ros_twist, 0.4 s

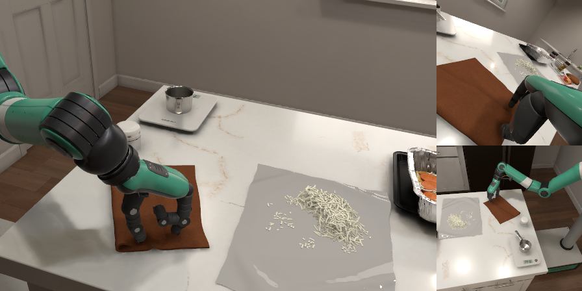R 687 -203 31, -4 -3 -100, 79 62 -5, 27, tips 21 25 153, 22 91 155, 9 54 90. Camera 904 -684 544, -21 82 -53, 96 29 7

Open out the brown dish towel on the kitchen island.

twist: {linear: {x: 0.012, y: 0.010, z: 0.002}, angular: {x: -0.08, y: 0.10, z: 0.00}}
gripper: {position: 0.027}
thumb: {thumb_x: 0.000, thumb_y: 0.000, thumb_z: 0.000}
index: {index_x: 0.000, index_y: 0.000, index_z: 0.000}
middle: {middle_x: -0.001, middle_y: 0.000, middle_z: 0.003}
